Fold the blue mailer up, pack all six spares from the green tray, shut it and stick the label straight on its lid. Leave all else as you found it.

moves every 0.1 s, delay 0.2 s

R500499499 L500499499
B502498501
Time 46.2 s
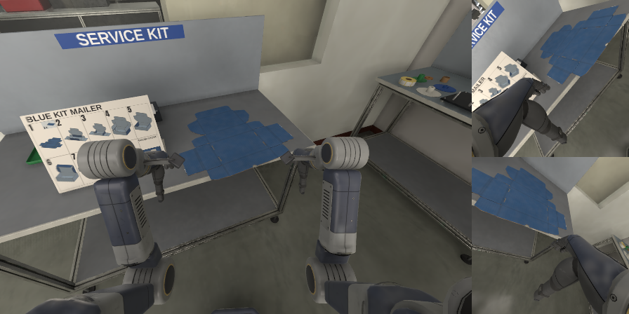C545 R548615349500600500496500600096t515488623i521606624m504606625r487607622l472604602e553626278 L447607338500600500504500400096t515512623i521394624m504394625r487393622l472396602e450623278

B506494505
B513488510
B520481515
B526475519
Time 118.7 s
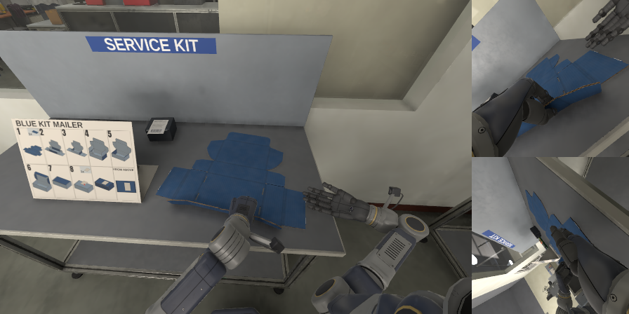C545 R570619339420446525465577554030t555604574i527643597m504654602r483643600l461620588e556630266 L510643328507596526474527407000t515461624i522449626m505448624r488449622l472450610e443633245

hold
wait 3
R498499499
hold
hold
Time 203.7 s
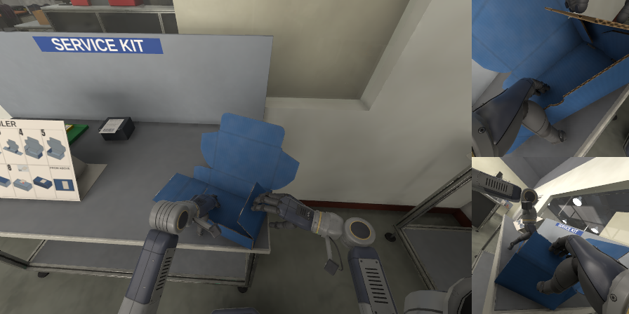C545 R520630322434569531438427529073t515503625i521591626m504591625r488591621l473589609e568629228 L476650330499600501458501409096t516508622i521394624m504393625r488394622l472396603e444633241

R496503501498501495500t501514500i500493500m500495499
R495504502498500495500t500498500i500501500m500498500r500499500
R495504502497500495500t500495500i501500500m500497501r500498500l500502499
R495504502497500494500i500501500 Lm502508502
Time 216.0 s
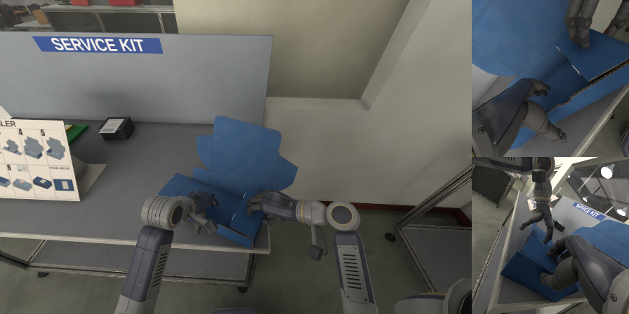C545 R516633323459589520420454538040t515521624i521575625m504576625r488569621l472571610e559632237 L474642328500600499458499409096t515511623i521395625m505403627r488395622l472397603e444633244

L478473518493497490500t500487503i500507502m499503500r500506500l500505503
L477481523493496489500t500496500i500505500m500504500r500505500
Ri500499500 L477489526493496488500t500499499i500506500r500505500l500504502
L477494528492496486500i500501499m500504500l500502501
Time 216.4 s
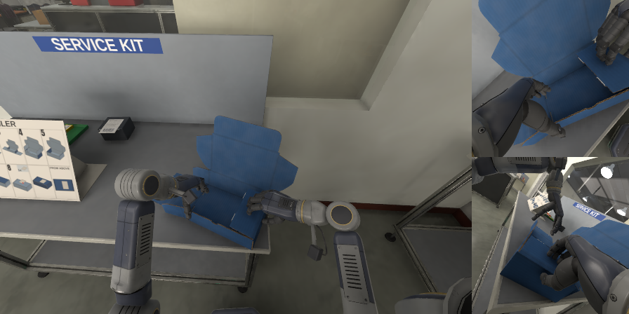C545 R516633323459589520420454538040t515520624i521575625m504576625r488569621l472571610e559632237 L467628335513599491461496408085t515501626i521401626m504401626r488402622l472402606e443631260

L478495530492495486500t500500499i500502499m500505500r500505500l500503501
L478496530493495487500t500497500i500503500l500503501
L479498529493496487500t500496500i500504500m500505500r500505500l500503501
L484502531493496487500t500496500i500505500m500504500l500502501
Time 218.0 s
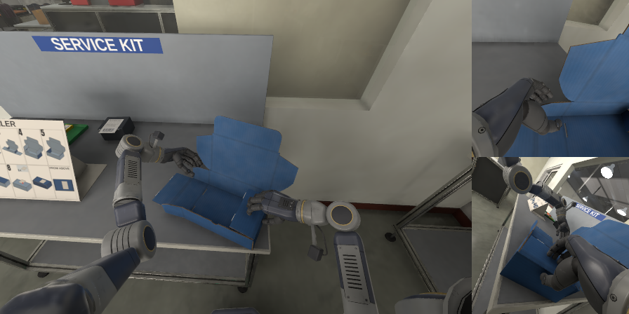C545 R516633323459589520420454538040t515520624i521575625m504576625r488569621l472571610e560632237 L460636375568566468474482405048t515484624i521421625m504420625r488418622l473416609e437612294

L510511495m500501500r500502500l500502500
L509508495l500501500
L506506496
L503503498
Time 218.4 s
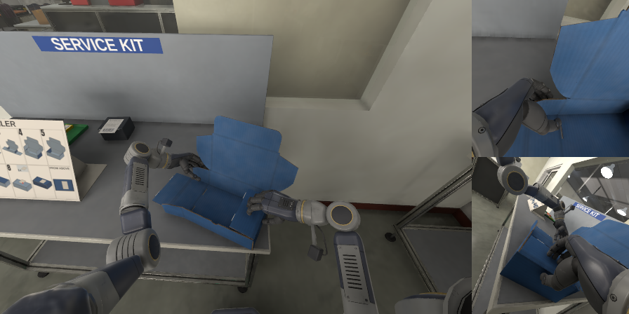C545 R516633323459589520420454538040t515520624i521575625m504576625r488569621l472571610e560632237 L465641373568566468474482405049t515485624i521421625m504420625r488420622l473418609e440615291

hold
L500500499
hold
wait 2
L500498500t500495500i500505500m500505500r500505500l500506500
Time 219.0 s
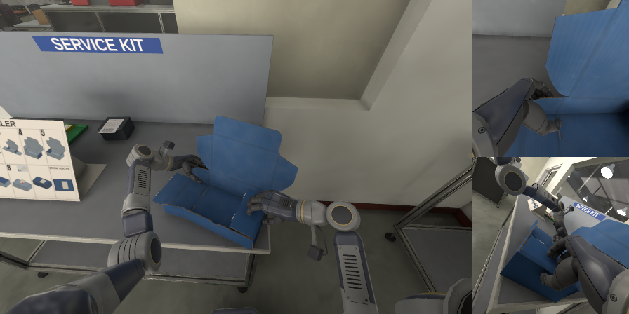C545 R516633323459589520420454538040t515520624i521575625m504576625r488569621l472571610e560632237 L467642372568566468474482405050t515486624i521421625m504421625r488420622l473418609e440616289

L500496501t500491500i500509500m500509500r500509500l500510500
L500494502501500500500t500488500i500512500m500512500r500512500l500513500
L499495502t500489500i500511500m500511500r500511500l500510500
L499497501t500495500i500504500m500505500r500505500l500505500
L500499500t500497500i500504500m500504500r500503500l500503500
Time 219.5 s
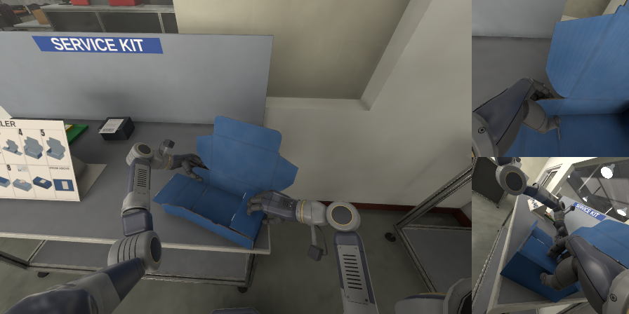C545 R516633323459589520420454538040t515520624i521575625m504576625r488569621l472571610e560632237 L467641373568566469474482405033t515478624i521429625m504429625r488429622l473428609e440616290

Lt500497500i500504500m500505500r500505500l500505500
Lt500496500m500505500
Lt500496500i500504500m500505500r500505500l500505500
Lt499495500i500504500m500505500r500505500l500505500
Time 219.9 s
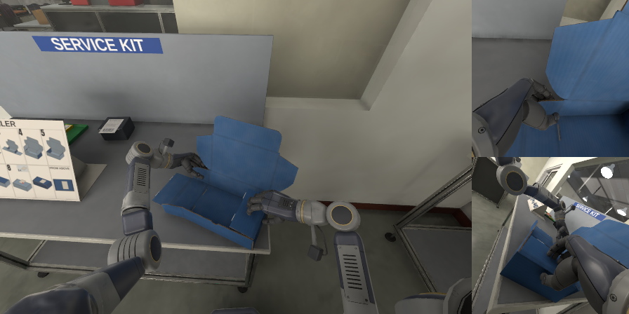C545 R516633323459589520420454538040t515520624i521575625m504576625r488569621l472571610e560632237 L467640373568566469474483405020t515471624i521436625m504437626r488436622l472435609e440616290

Lt499495500i500504500m500505500r500505500l500505500
Lt500495500i500505500r500506500l500505500
Lt500495500i500505500m500500499r500506500l500505500
Lt500495500i500505500r500501500l500504500
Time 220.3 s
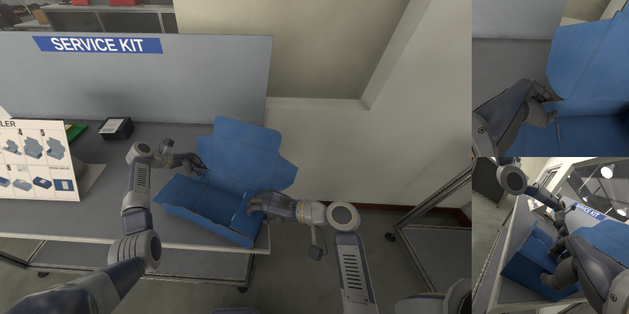C545 R516633323459589520420454538040t515520624i521575625m504576625r488569621l472571610e560632237 L467640373568566469474483405009t515466624i521441625m504443626r488442622l472441609e440616290

Lt500495500i500502500r500499499
Lt500499499r500502499l500502500
Rt499500500 Lt501486495i500507497m500504499r500502499l501501500
Lt503474488i499514494m500507497r500503499l501502499
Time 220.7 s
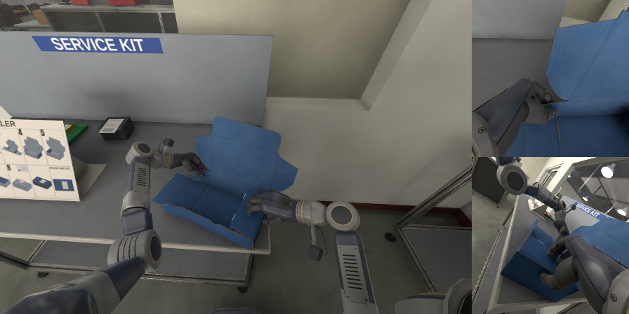C545 R516634323459589520419454538040t515520624i521574625m504576625r488569621l472571610e560632237 L467640373568566469474483405002t515461625i521445626m504443625r488445622l472446609e440616290

Lt505467482i499518491m500509496r501504498l501503499
Ll501502499
Li500518491
Lt505469483
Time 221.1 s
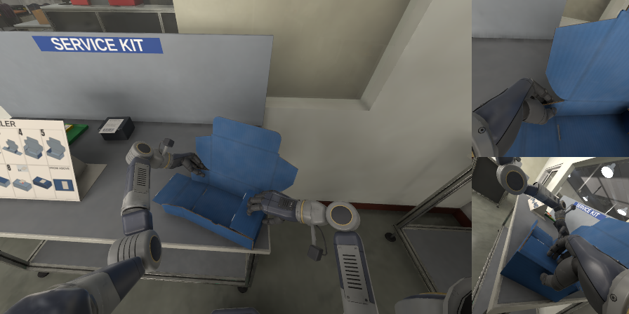C545 R516634323459589520419454538040t515520624i521575625m504576625r488569621l472571610e560632237 L467640373568566469473483405000t515459624i519447625m504446624r488446621l472447609e440616290

Ll501501500
Li499518492l500501500
hold
hold
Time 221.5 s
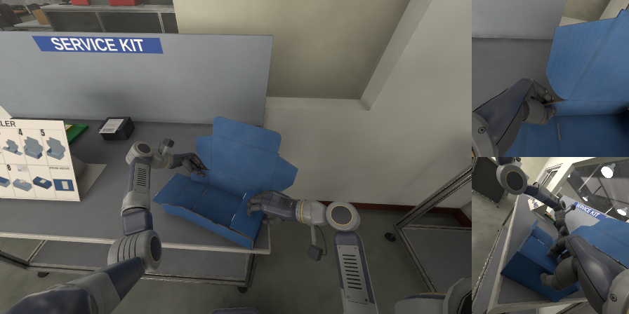C545 R516634323459589520419454538040t515520624i521574625m504576625r488569621l472571610e560632237 L467640373568566469473483405000t516459624i522447625m504446624r488446621l473447609e440616290

L499502500
L499505500
L499506500
L499506500
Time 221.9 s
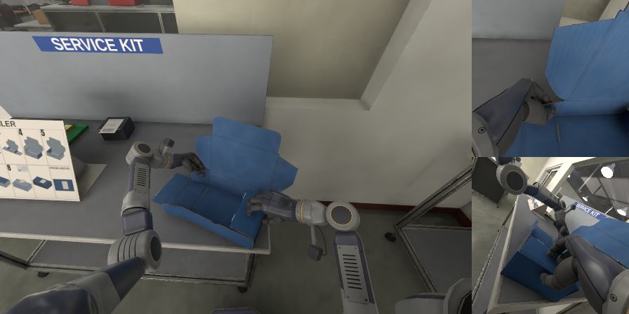C545 R516634323459589520419454538040t515520624i521575625m504576625r488569621l472571610e560632237 L467640373568566469473483405000t514459624i516447625m504446624r488447621l472447609e440616290

Rt500501500 Li503518491r500503499l500502499
L499506499
L499506499
Lt502468483i500517492l499501500
